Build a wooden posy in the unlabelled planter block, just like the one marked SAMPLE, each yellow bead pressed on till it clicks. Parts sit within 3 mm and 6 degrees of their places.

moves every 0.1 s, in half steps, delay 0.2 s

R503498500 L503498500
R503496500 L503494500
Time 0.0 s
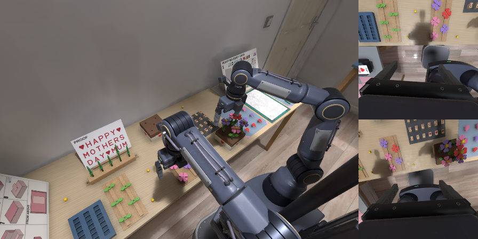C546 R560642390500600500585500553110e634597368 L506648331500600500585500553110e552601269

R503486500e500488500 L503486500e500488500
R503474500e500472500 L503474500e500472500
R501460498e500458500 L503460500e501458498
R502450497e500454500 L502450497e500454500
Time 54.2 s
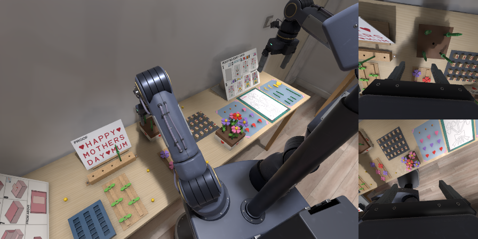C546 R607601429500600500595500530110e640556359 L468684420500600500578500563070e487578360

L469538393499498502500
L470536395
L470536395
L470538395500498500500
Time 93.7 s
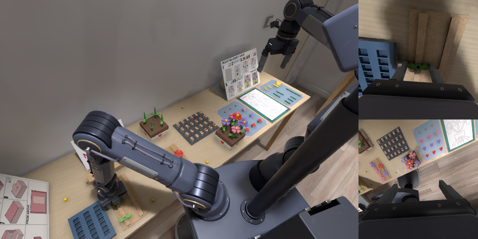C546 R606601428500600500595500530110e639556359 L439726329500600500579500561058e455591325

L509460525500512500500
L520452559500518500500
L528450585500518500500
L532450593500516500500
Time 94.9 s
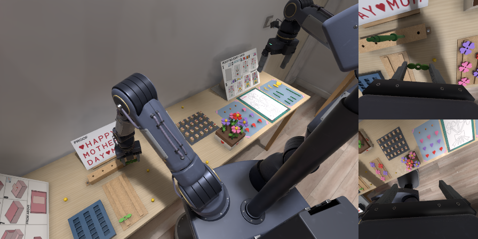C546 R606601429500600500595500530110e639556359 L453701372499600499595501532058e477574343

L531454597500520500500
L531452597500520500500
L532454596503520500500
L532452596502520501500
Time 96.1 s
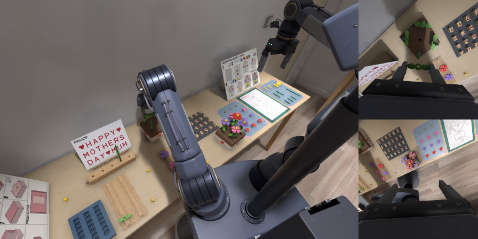C546 R606601429500600500595500530110e640556359 L470678428500600500600500492058e490579363

L500506497500500500500
hold
hold
hold
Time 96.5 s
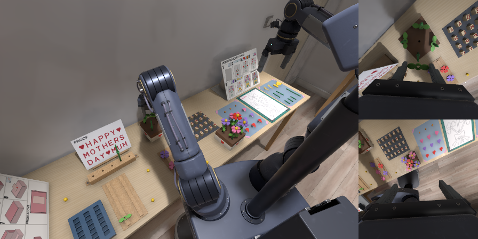C546 R606601428500600500595500531110e640556359 L471680428500600500600500490058e490580364

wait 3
L498514499
L498530499
L500536497
L501532498
L500528497
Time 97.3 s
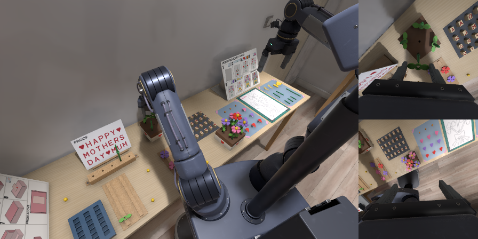C546 R606601428500600500595500530110e640556359 L470683429500600500600500490058e490581366

L500528497
L500538497
L501544498
L501548498
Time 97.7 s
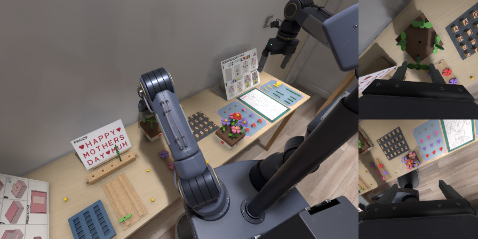C546 R606601429500600500595500530110e640556359 L470690428500600500600500490058e489584368

L501546498
L501536498
L501522498
hold
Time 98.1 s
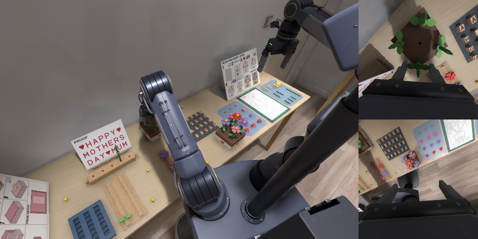C546 R606601429500600500595500530110e640556359 L470699428500600500600500490058e488589372

hold
hold
hold
L500498497500500500514
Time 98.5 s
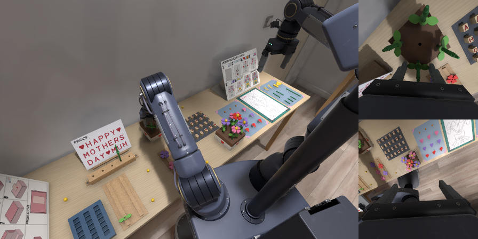C546 R606601429500600500595500530110e640556359 L471703428500600500600500490058e487591373

L500498497500500500512
hold
hold
L500496500
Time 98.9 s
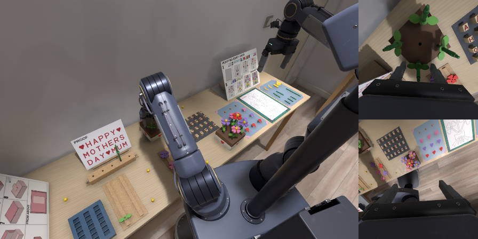C546 R606601429500600500595500530110e640556359 L470703428500600500600500490071e487591373

L500476500
L501452498
L501422498
L498406493500498500500
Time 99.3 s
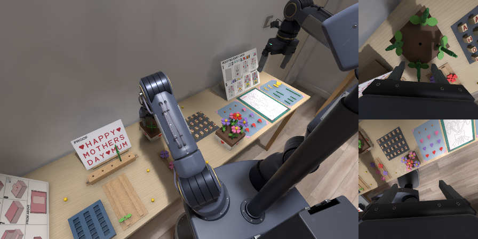C546 R606601429500600500595500530110e640556359 L470700429500600500600500490070e487590372

L482422474500488500500
L462450451500478500500
L446472430500476500500
L439476419500478500500
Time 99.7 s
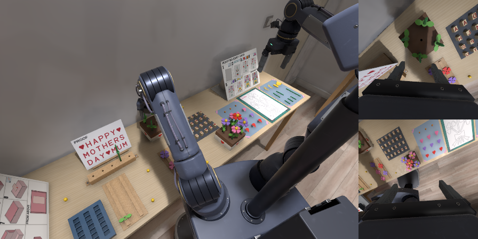C546 R607601428500600500595500530110e640556359 L468684425500600500600500495070e489581365

L433478410498480499500
L433478410498480499500
L433478413500480500500
L433480413500480500500
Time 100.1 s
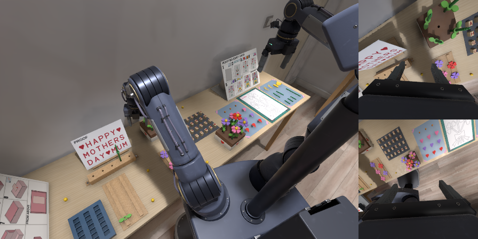C546 R606601429500600500595500530110e639556359 L457680411500600500600500509070e485575354

L433482413500482500500
L433484413499480502500
L440490421499478502500
L453498436500476500500
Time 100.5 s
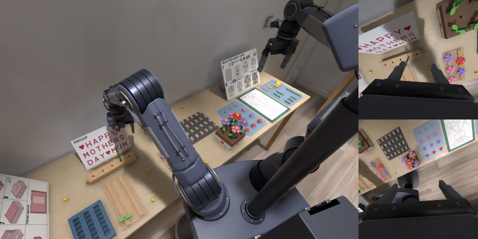C546 R606601428500600500595500530110e639556359 L443676394500600500597500523070e481571343

L472510461500480500500
L489516484500488500500
L500514497
L501508498
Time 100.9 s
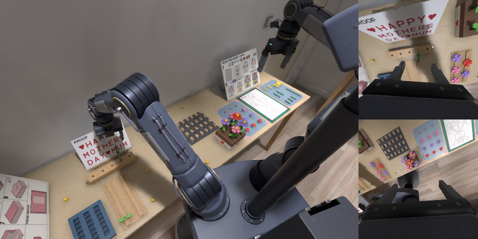C546 R606601428500600500595500530110e639556359 L432676381500600500592500539070e479571338

hold
hold
hold
hold
hold
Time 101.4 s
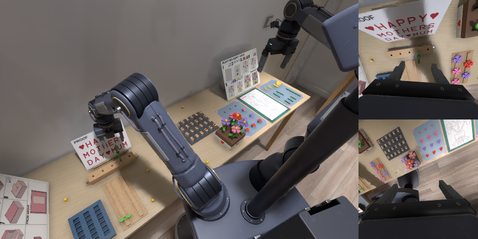C546 R606601428500600500595500530110e639556359 L432678380500600500592500540070e478571339

hold
L503514500500498500460
L504530498500498500460
L504540498500498500460
L504538498
L504534498500500500463
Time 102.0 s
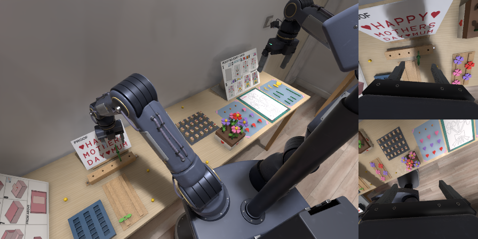C546 R606601428500600500595500530110e639556359 L433682381500600500592500540068e477573340

L502526497
L501516498
L501508498
hold
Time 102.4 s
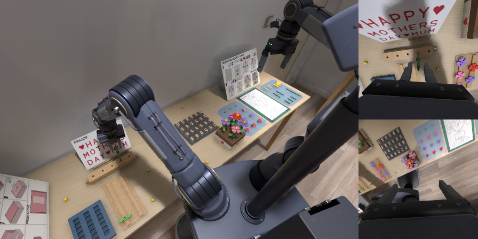C546 R606601429500600500595500530110e639556359 L433689380500600500591500540030e475575343

hold
hold
hold
hold
L501498498500500500476
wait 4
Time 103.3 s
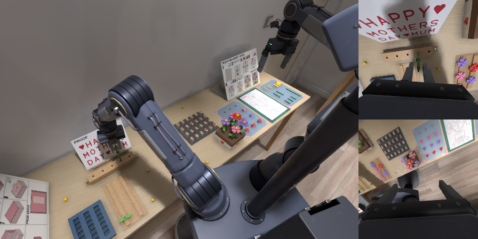C546 R606601428500600500595500530110e639556359 L433690380500600500591500540024e475576343

hold
L503486500
L503464500
L507442511e526476492
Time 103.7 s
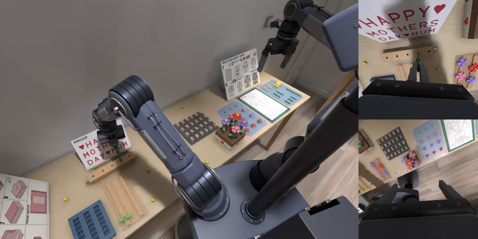C546 R606601428500600500595500530110e639556359 L433690380500600500591500540007e475576343

L519426528e532474495
L535424550
L542432566
L547440577
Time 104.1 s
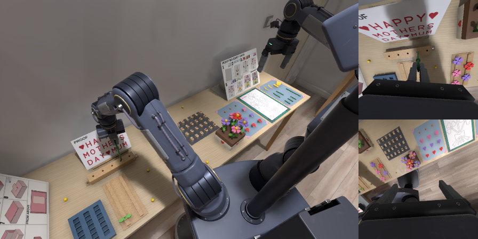C546 R606601428500600500595500530110e639556359 L435680383500600500592500540007e479572341

L551442580
L551444578
L551442580
L552442583500500500500
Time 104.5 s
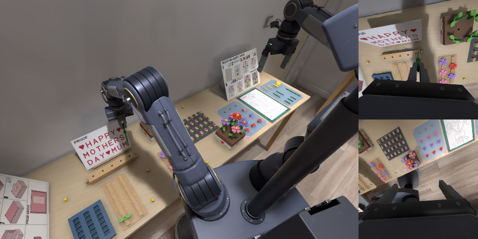C546 R606601429500600500595500530110e639556359 L444667398500600500591500541007e485569344

L553442582
L551446580
L551446580
L553458582
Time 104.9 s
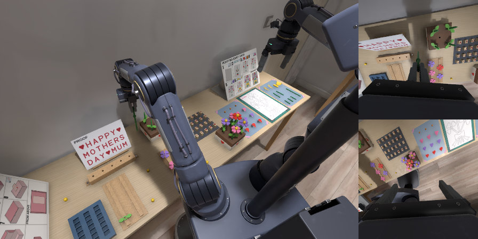C546 R606601429500600500595500530110e639556359 L454655415500600499591500541007e490570351

L555474586
L548512578
L541554565
L527584541
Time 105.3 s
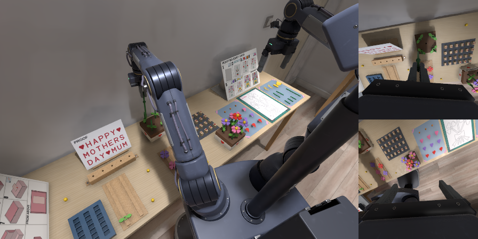C546 R606601429500600500595500530110e640556359 L464647430500600499591500541007e495575361

L514594521
L505582506
L503558500
L501534498
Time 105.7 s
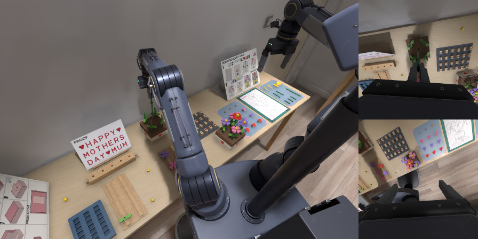C546 R607601429500600500595500530110e640556359 L471661443500600499591500540007e496583371

L500516497
L500506497
hold
hold
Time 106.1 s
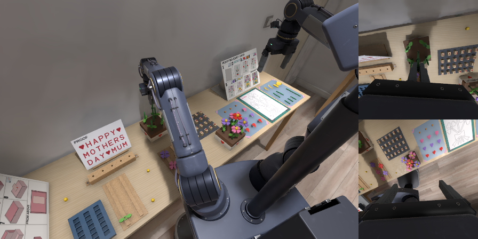C546 R606601429500600500595500530110e640556359 L472670443500600499591500541007e496585373

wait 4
L500500497
L501504496
L502508494
L502510494
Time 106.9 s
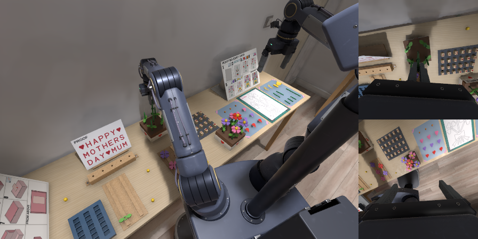C546 R606601429500600500595500530110e640556359 L471670443500600500591500541007e496585373

L501510496
L501510496
L501510496
L500508497
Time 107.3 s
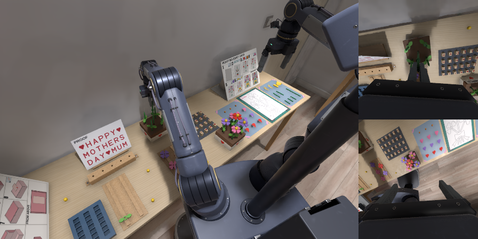C546 R606601429500600500595500530110e640556359 L472672442500600500591500541007e496585373

L500510497
L501510498
L501510498
L501510498
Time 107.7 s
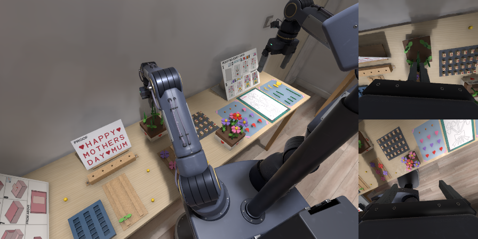C546 R606601429500600500595500530110e640556359 L472675442500600500591500541007e495586373

L500510497
L501510498
L501510498
L501510498
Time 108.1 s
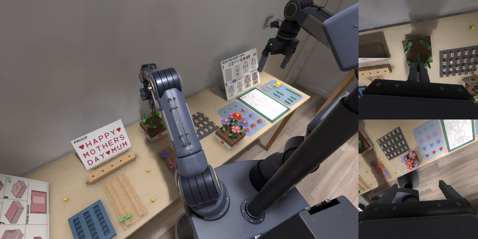C546 R606601429500600500595500530110e640556359 L472677442500600500591500541007e495587374

L500510497
L500510497
L501510498
L501508498
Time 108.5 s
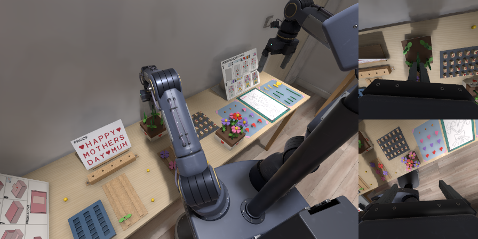C546 R606601429500600500595500530110e640556359 L472679442500600499591500541007e495588375

L501506498
hold
hold
hold
